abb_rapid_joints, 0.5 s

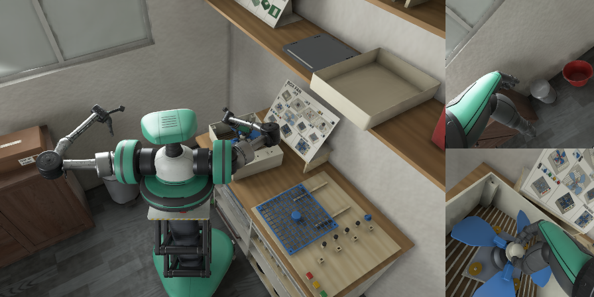R joints 88 52 -104 98 52 -90 123, 515 -318 878, 1 2 -100, 33 -94 -1, 26, tips 14 26 124, 23 67 125, 6 68 124, -9 40 60, -21 39 54. L joints 65 113 -49 136 77 -69 58, 365 405 1096, 0 0 -100, -91 -42 0, 96, tips 15 12 123, 21 -106 124, 4 -106 125, -13 -107 122, -28 -104 102. Torso joints 289. Base. Camera -842 -217 2271, 67 1 -74, 1 -100 -1
T_ROB_R: MoveAbsJ [88.5,52.3,-104.4,97.6,51.7,-89.7,123.2], vmax, fine, tool0;
T_ROB_R: g_MoveTo 25.8;
T_ROB_R: Set_thumb [13.8,26.4,123.8];
T_ROB_R: Set_index [23.5,66.5,124.8];
T_ROB_R: Set_middle [6.4,67.8,124.4];
T_ROB_R: Set_ring [-9.4,39.9,59.6];
T_ROB_R: Set_little [-21.0,39.2,54.0];
T_ROB_L: MoveAbsJ [64.9,113.4,-48.6,136.2,77.0,-69.3,57.7], vmax, fine, tool0;
T_ROB_L: g_MoveTo 96.0;
T_ROB_L: Set_thumb [15.1,12.0,123.1];
T_ROB_L: Set_index [21.1,-105.7,124.2];
T_ROB_L: Set_middle [4.0,-106.2,125.3];
T_ROB_L: Set_ring [-12.5,-106.9,121.5];
T_ROB_L: Set_little [-28.1,-104.4,102.2];
Set_torso [289.4];
Set_base [0.0,0.0,0.0];

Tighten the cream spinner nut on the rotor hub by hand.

T_ROB_R: MoveAbsJ [84.1,39.9,-97.2,75.6,67.3,-106.3,149.1], vmax, fine, tool0;
T_ROB_R: g_MoveTo 10.8;
T_ROB_R: Set_thumb [18.0,51.9,114.7];
T_ROB_R: Set_index [22.1,55.4,121.6];
T_ROB_R: Set_middle [5.6,55.4,119.8];
T_ROB_R: Set_ring [-10.4,40.9,57.2];
T_ROB_R: Set_little [-21.0,40.4,51.6];
T_ROB_L: MoveAbsJ [64.8,113.3,-48.5,136.2,77.0,-69.4,57.7], vmax, fine, tool0;
